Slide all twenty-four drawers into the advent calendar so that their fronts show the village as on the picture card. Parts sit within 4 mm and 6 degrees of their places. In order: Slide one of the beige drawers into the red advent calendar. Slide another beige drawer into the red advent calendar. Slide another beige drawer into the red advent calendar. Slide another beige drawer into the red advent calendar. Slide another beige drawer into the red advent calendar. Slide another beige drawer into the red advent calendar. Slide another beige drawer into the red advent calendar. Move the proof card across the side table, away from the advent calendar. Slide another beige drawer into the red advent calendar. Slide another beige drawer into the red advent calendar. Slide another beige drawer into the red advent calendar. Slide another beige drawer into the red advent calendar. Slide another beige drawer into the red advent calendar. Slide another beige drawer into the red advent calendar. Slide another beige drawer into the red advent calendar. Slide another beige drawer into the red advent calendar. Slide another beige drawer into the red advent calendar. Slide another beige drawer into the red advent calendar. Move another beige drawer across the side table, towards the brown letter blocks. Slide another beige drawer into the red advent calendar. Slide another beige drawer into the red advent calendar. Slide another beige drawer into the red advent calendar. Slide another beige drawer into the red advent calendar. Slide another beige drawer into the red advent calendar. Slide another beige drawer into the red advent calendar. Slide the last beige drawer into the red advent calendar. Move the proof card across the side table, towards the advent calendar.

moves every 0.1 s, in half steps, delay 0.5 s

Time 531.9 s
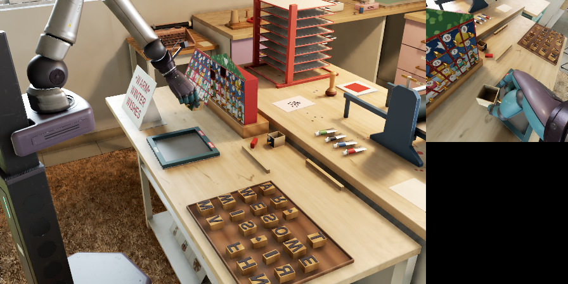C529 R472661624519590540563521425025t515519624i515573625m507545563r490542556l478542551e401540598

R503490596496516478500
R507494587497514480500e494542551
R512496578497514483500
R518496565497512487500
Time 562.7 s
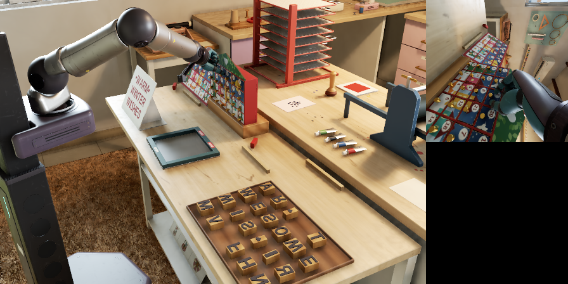C529 R500644650573560533459499591006t515531625i516562626m506544574r490540566l479539560e445573536

R453470499486530522500t500496500i500504500
R455468504486534524500
R457468510485536526500t500498500
R458468517486536527500i500501500
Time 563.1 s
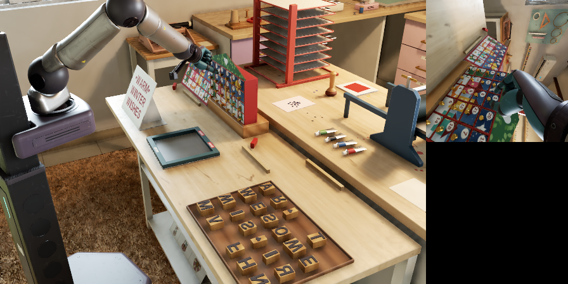C529 R492642647573563527465501594010t515529624i515565625m506544574r490540566l479539560e434555545

R459470519488536528500t500498500i500502500
R461476520488538528500
R461478520490538529500e455484535
R461482520491538527500
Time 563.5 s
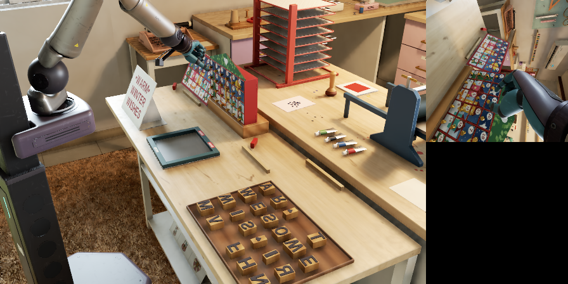C529 R485637646567574509481505598016t515525624i515569625m506544574r490540566l479539560e420541559

R461484519491538527500t500499500
R461486520492540525500
R461490523494540526500i500501500
R460492525496540525500
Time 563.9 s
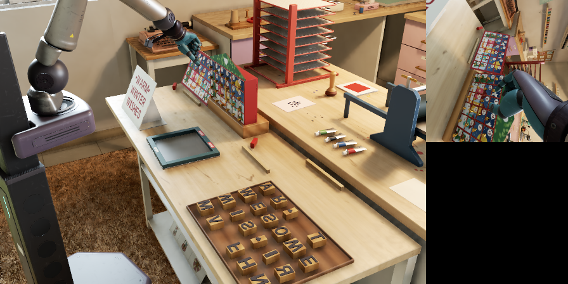C529 R477633649554584490501511599019t515523624i515570625m506544574r490540566l479539560e410536569

R461494523496540525500
R459496524496540525500
R458498526497540523500
R457498527499540524500
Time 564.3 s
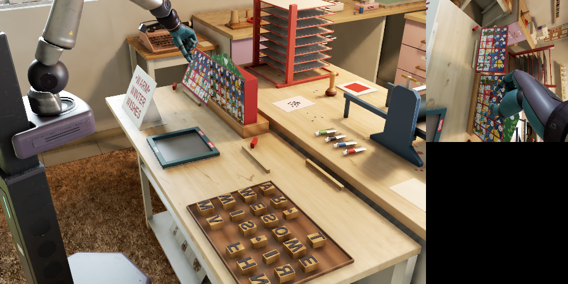C529 R470630652536590476522517596020t515523624i515571625m506544574r490540566l479539560e406536575

R458498526500542522500
R457502527502542523500
R455504527502542523500
R453508526503542521500
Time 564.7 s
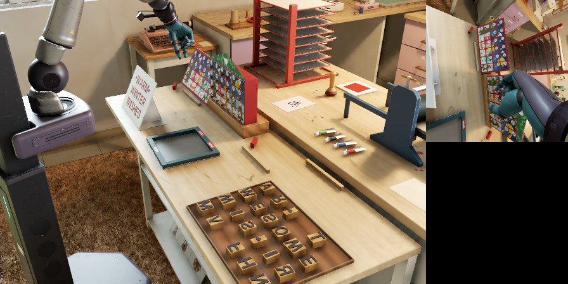C529 R463629656515593468541524588020t515522624i515572625m506544574r490540566l479539560e406537580

R452510523503542521500
R454512524503542520500
R457512523503542520500
R454518524503542517500
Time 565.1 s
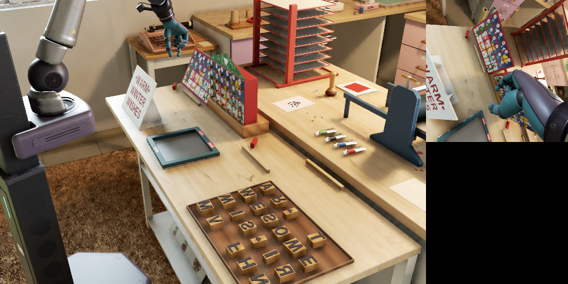C529 R455629661494594467557530576020t515522624i515572625m506544574r490540566l479539560e406538585

R451526522501542516500
R452538518500540513500
R455546513496536512500
R456554507495530509500
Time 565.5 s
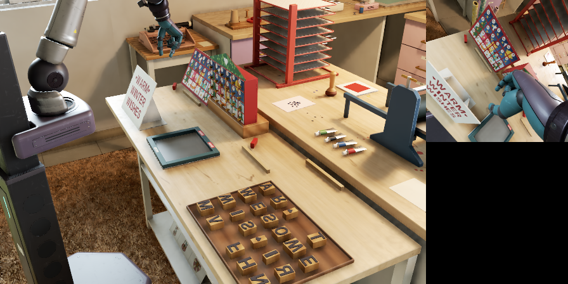C529 R446630666475593472570537561020t515522624i515572625m506544574r490540566l479539560e405539589

R455560500495524506500e499508520
R461560493495516504500
R467556490
R475550487497504501500
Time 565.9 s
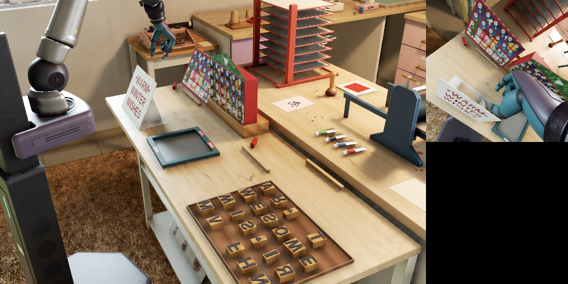C529 R438635671461590481579543543020t515522624i515572625m506544574r490540566l479539560e404541593

R480544487
R483538489
R487530491
R491520491
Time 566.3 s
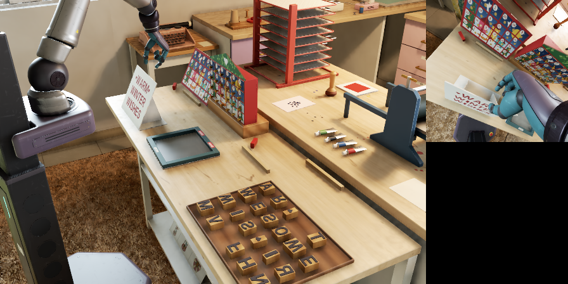C529 R431644672455588484582548531020t515522624i515572625m506544574r490540566l479539560e405543597

hold
hold
hold
hold
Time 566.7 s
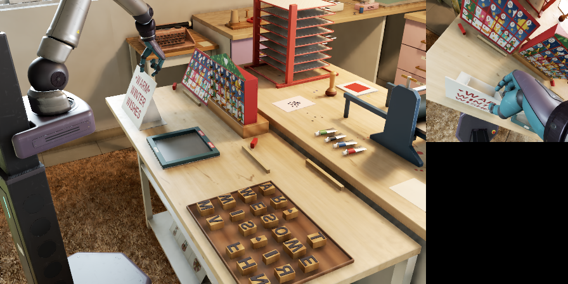C529 R427651670455588483583548529020t515522624i515572625m506544574r490540566l479539560e405544599

hold
hold
R502502496
R503502495
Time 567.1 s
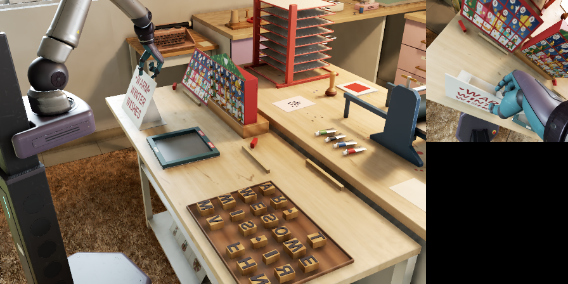C529 R426653669455588483583548530020t515522624i515572625m506544574r490540566l479539560e405544600

hold
hold
R499502497
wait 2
Rt500505500i500495500
hold
Ri500495500
Rt500504500i500495500
Rt500504500i500495500
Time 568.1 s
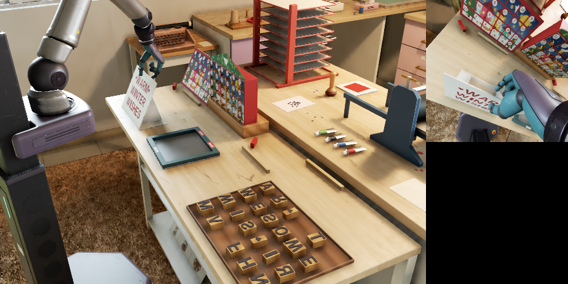C529 R427653669455588483583548530020t515522624i515572625m506544574r490540566l479539560e405544599

Rt500504500i500495500
Rt500504500i500495500
Rt500504500i500495500
Rt500504500i501495500
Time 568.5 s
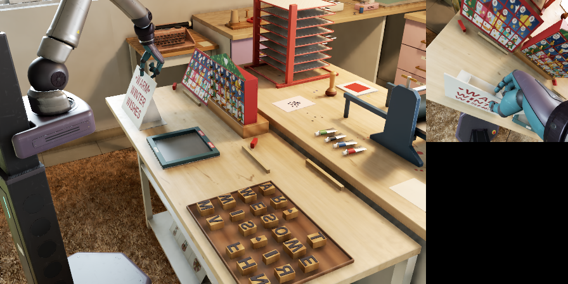C529 R427653669455588483583548530012t515528624i515566625m506544574r490540566l479539560e405544599

Rt500504500i501494500
Rt500504500i501494500
Rt500504500i501494500
Rt500501500
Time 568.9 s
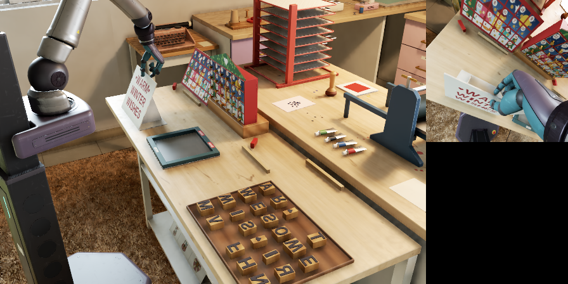C529 R427653669455588483583548530004t515532624i516560626m506544574r490540566l479539560e405544599

Rt500504498i500495498m500500499l500500499
Rt501510496i501490495m500500497r500500497l500500498
Rt502516494i503485493l501500497
Rm500500497r500500497
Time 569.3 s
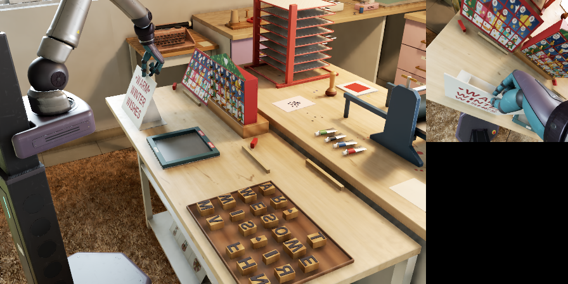C529 R427653669455588483583548530000t515536625i517554626m506544574r490540566l479539560e405544599

Rm500500497r500500497l501501497
Ri497486493m500500497r500500497
Rt500515494m500500497l500500498
R499500497501500498500t501514495i497486493m500500497r500500497l500500498
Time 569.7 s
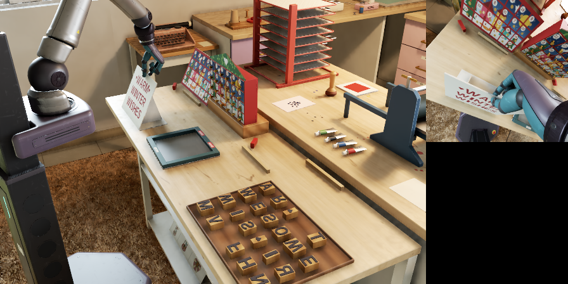C529 R427653669455588483583548530000t515538623i518551625m506544572r490540564l479539558e405544600

R495498493502500496500
R488494489504500493500t505514495i502486494m500500497r500501497l500501498
R482490486507500490500
R478488486509502487500
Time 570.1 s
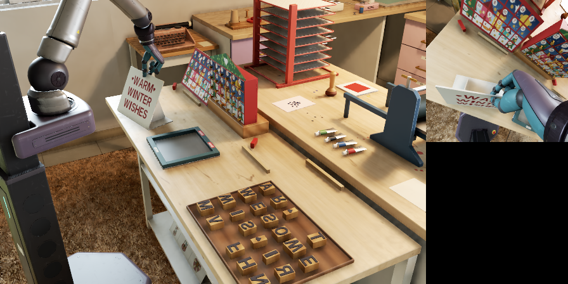C529 R427653669455588483583548529000t515539623i520551625m506544568r490540561l479540555e405544600

R479488485508502484500i499485493m500501498r500501498l500501499
R479486485508502484500
R482486486507502486500
R484486487508504488500t505514495r499502499l500501499
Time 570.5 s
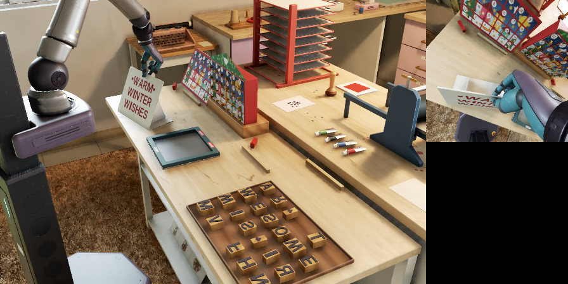C529 R425653668458589485584545530000t515539623i521551625m507544565r490541558l479540553e402542598

R490486488505504489500
R494486490505504489500
Rt507514495
hold
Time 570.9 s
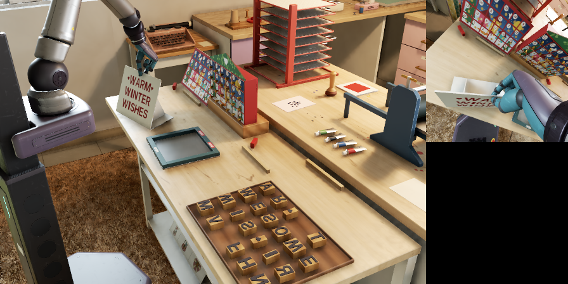C529 R422650666466594490588535531000t514540623i519551625m506545563r490542556l478541552e395538595

R499500497
hold
hold
R506500501500504500500
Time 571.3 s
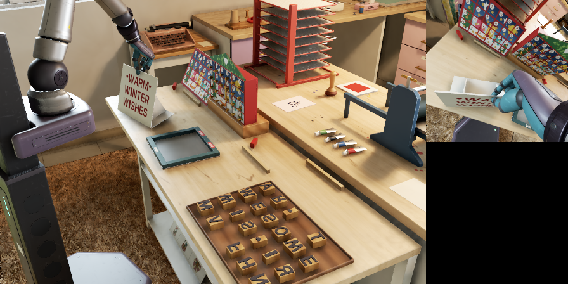C529 R421648665472596493591529530000t514539623i519551625m506545563r490543556l478542551e391536593

R514500503500506500500
R521500506500510500500
R527500509500510500500
R532500512502512501500t508514495
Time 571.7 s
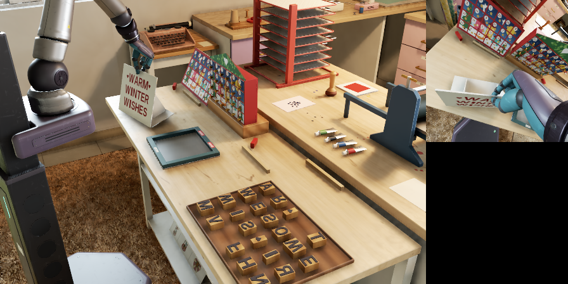C529 R421648665472596493591529530000t514539623i519551625m506545563r490543556l478542551e391536593

R537500512502512501500
R542500515500514500500
R547498517501514498500
R548498520501516498500
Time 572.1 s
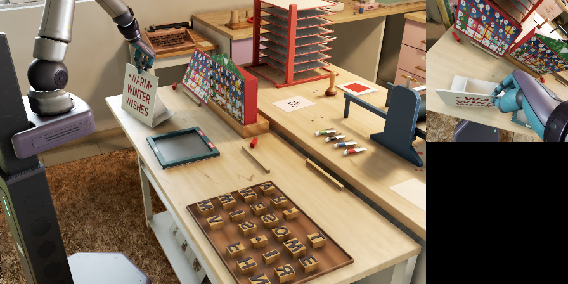C529 R424648667472596494592529526000t514539623i519551625m506545563r490543556l478542551e392537594

R549498523501514498500
R548498520500514500500
R546500519500512500500
R546500516500512500500
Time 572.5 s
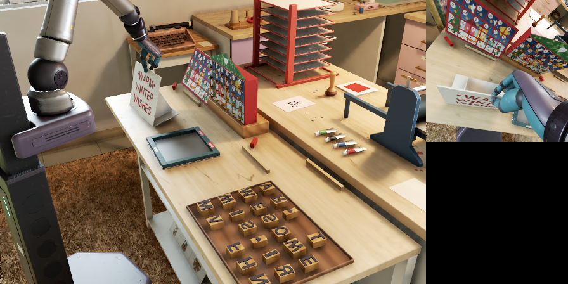C529 R430648670471596497594529519000t515539624i519551625m506545563r490543556l478542551e394539597

R543498517500510500500
R541500516500508500500
R537502515
R532504512502504501500
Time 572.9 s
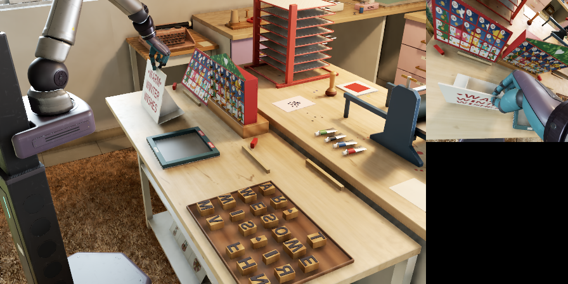C529 R439647674471596499595529511000t516539624i519551625m506545563r490543556l478542551e398542601

R529504510503504499500
R524502510
R522502509500502500500t508515494
R519502507500502500500
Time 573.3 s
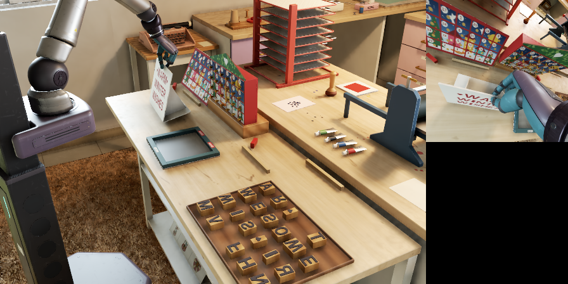C529 R446647677471596500596529506000t516539624i519551625m506545563r490543556l478542551e401545604

R515504505
hold
hold
hold
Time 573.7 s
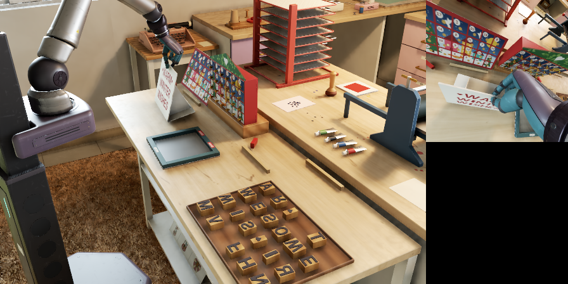C529 R450648679471596502596529505000t516539624i519551625m506545563r490543556l478542551e403548606

hold
R501496498500496500500
R501494498500490500500
R502492496500486500500
